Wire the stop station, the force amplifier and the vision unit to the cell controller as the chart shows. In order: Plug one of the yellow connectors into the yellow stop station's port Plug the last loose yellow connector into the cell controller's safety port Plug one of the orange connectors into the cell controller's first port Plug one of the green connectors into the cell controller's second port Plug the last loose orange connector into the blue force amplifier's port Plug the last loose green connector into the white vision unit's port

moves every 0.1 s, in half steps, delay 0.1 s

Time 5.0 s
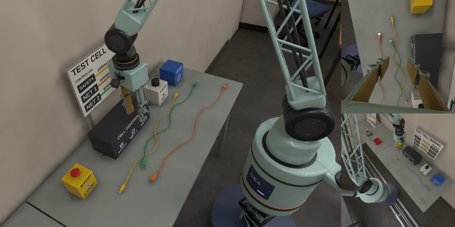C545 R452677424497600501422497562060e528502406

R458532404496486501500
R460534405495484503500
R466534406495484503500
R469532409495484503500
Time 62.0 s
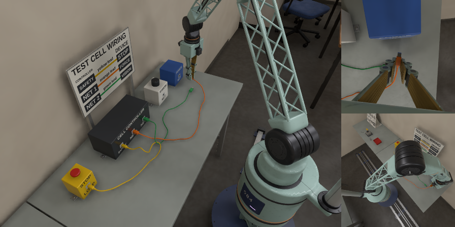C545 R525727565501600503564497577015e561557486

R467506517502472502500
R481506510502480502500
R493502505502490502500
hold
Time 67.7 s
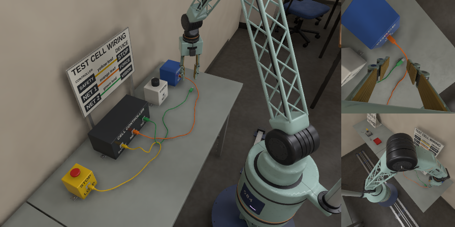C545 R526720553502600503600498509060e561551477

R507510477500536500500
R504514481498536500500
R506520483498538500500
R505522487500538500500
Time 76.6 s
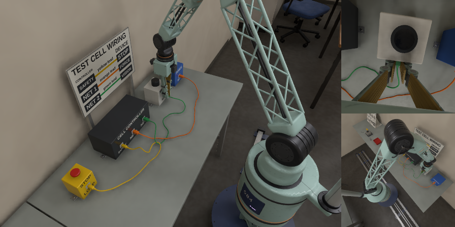C545 R488728525498600505549497587015e539552465

hold
hold
hold
R502500498498500500515
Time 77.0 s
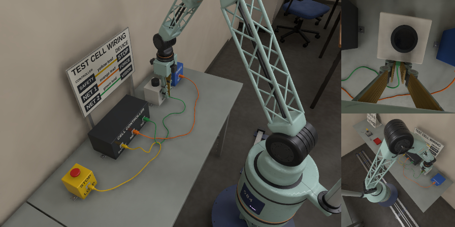C545 R488728525498600504549497587015e539552465

R500500498498500500513
hold
R502498498
R502492500
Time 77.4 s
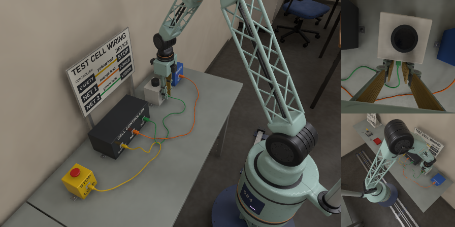C545 R488728525498600504549498587028e539553465

R504486499
R509476496
R516466491
R528454484
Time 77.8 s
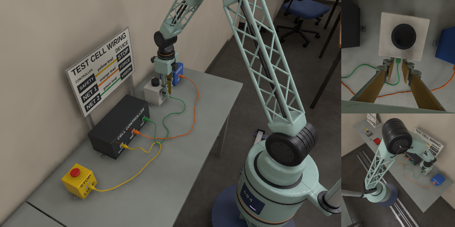C545 R490723524498600504549498587028e542549462

R538448478500500498532
R545446473
R549448472
R551450473
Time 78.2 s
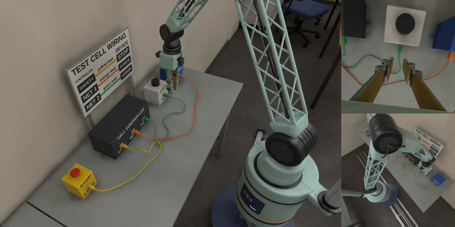C545 R497714520498600505549497587040e550543455

R551452473
R551452473
R551452473
R547458474
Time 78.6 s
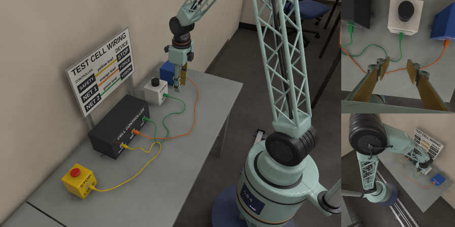C545 R510702513498600505549497587060e563533443

R541464481
R530476486
R516486491
R505494497
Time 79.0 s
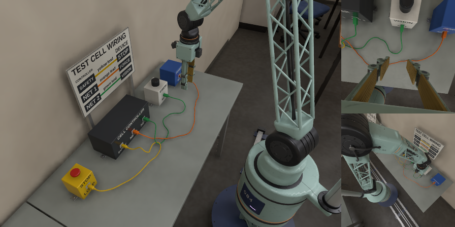C545 R516696510498600505549497587060e569530438

hold
hold
hold
hold
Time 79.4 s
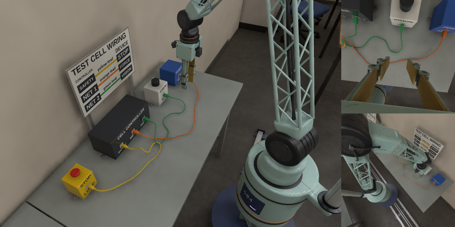C545 R516696510499600504549497587060e569530438

hold
hold
hold
hold
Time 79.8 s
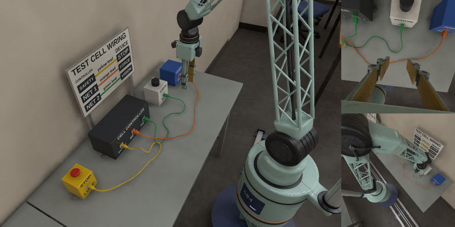C545 R516696510499600504549497587060e569530438

hold
hold
hold
hold
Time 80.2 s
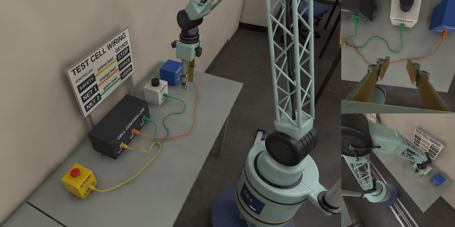C545 R516696510499600504549497587060e569530438

done
